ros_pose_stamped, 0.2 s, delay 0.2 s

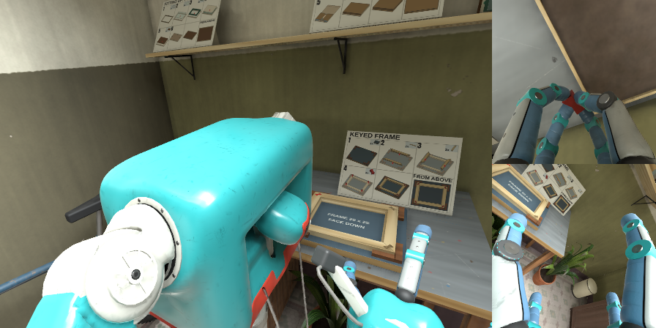R 329 -109 356, 19 95 -24, 98 -17 7, 126, tips 0 -73 123, 72 0 123, 0 72 123, -72 0 123. L -217 784 108, 1 2 -100, -95 -32 -1, 3, tips 0 9 123, 16 0 123, 0 -8 123, -16 0 123. Base. Camera 290 -379 620, -50 78 -39, 86 51 -8
right_pose: {position: {x: 0.3289, y: -0.1090, z: 0.3558}, orientation: {x: -0.589, y: -0.524, z: -0.489, w: 0.372}}
right_gripper: {position: 0.1261}
right_thumb: {thumb_x: 0.0000, thumb_y: -0.0726, thumb_z: 0.1232}
right_index: {index_x: 0.0724, index_y: 0.0000, index_z: 0.1233}
right_middle: {middle_x: 0.0000, middle_y: 0.0724, middle_z: 0.1233}
right_ring: {ring_x: -0.0724, ring_y: 0.0000, ring_z: 0.1233}
left_pose: {position: {x: -0.2173, y: 0.7839, z: 0.1084}, orientation: {x: -0.813, y: 0.582, z: 0.002, w: 0.009}}
left_gripper: {position: 0.0034}
left_thumb: {thumb_x: 0.0000, thumb_y: 0.0090, thumb_z: 0.1228}
left_index: {index_x: 0.0159, index_y: 0.0000, index_z: 0.1232}
left_middle: {middle_x: 0.0000, middle_y: -0.0078, middle_z: 0.1232}
left_ring: {ring_x: -0.0161, ring_y: 0.0000, ring_z: 0.1232}
base: {forward: 0.0000, left: 0.0000, turn_left: 0.000}

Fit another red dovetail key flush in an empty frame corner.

right_pose: {position: {x: 0.3289, y: -0.1093, z: 0.3558}, orientation: {x: -0.589, y: -0.524, z: -0.490, w: 0.372}}
left_pose: {position: {x: -0.1318, y: 0.7527, z: 0.1089}, orientation: {x: -0.690, y: 0.723, z: 0.015, w: 0.027}}
left_gripper: {position: 0.0000}
left_thumb: {thumb_x: 0.0000, thumb_y: -0.0016, thumb_z: 0.1167}
left_index: {index_x: -0.0011, index_y: 0.0020, index_z: 0.1142}
left_middle: {middle_x: 0.0000, middle_y: 0.0087, middle_z: 0.1127}
left_ring: {ring_x: 0.0009, ring_y: 0.0020, ring_z: 0.1142}
